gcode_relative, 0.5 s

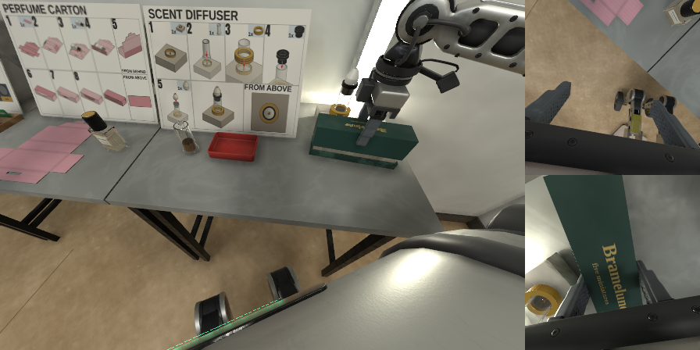R 355 -369 79, 1 0 -100, -82 57 0, 60. L 432 367 255, 0 0 -100, 0 -100 0, 110. Base. Head -20 52. Camera 111 -26 345, 58 -21 -78, -34 -94 0

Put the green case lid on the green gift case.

T1 G91 G1 X0.1 Y-0.4 Z-4.6 A0.0 B0.0 C0.0 S49.7
